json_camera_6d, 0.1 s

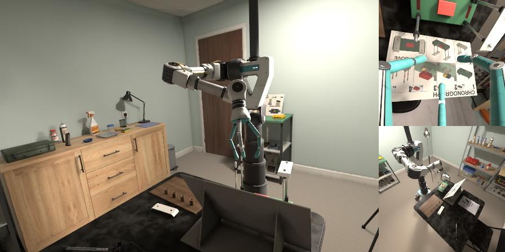R 229 122 796, 6 97 -25, 56 -24 -79, 76, tips 0 -44 199, 38 22 200, -39 22 199. Camera 1307, -8 -97 -22
{"arm": {"position": [0.229, 0.122, 0.796], "rotation": [0.826, 0.091, 0.556, 0.560, -0.240, -0.793], "gripper": 0.076, "thumb": [0.000, -0.044, 0.199], "index": [0.038, 0.022, 0.200], "middle": [-0.039, 0.022, 0.199]}}

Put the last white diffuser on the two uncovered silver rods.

{"arm": {"position": [0.162, 0.143, 0.809], "rotation": [0.921, 0.124, 0.370, 0.390, -0.285, -0.876], "gripper": 0.076, "thumb": [0.000, -0.045, 0.199], "index": [0.038, 0.023, 0.200], "middle": [-0.039, 0.022, 0.199]}}
